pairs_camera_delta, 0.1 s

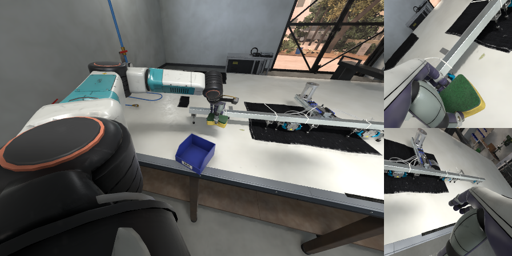R 481 -18 269, 0 78 62, 85 -33 41, 93, tips 15 -10 122, 21 103 119, 4 105 123, -13 105 119, -28 101 98. L 130 -52 633, 0 78 62, -44 56 -70, 44, tips 16 -14 123, 21 -73 124, 4 -72 123, -13 -68 120, -28 -67 107. Camera 500, 0 -78 -62

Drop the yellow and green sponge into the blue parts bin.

R: position x=+0 y=+0 z=+0 rotation rx=+0.0 ry=+0.0 rz=+0.0 | L: position x=-23 y=+17 z=-9 rotation rx=+0.0 ry=+1.6 rz=+1.3 grip=-15 thumb thumb_x=-1 thumb_y=-8 thumb_z=-1 index index_x=+0 index_y=+4 index_z=+0 middle middle_x=+0 middle_y=+1 middle_z=+0 ring ring_x=+0 ring_y=+3 ring_z=-1 little little_x=+0 little_y=+0 little_z=+0
